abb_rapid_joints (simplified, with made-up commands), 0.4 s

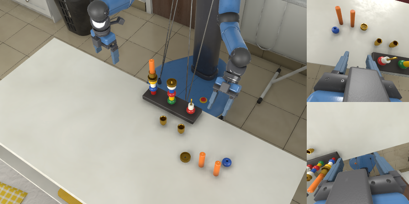R joints -21 48 66 0 -114 21, 638 2 206, 0 0 -100, 0 -100 0, 94. L joints 42 2 107 25 -71 -35, 505 477 97, 70 10 -71, 13 -99 0, 54. Torso joints 667. Camera 1276 889 1217, -44 -44 -78, -67 74 -4
T_ROB_R: MoveAbsJ [-21.3,47.9,66.0,0.0,-113.9,21.3], v10, fine, tool0;
T_ROB_R: g_MoveTo 94.0;
T_ROB_L: MoveAbsJ [41.8,1.6,106.9,24.8,-70.7,-34.6], v10, fine, tool0;
T_ROB_L: g_MoveTo 54.4;
Set_torso [666.8];

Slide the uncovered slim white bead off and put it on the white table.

T_ROB_L: MoveAbsJ [33.3,-7.3,116.9,19.5,-68.5,-26.5], v200, fine, tool0;
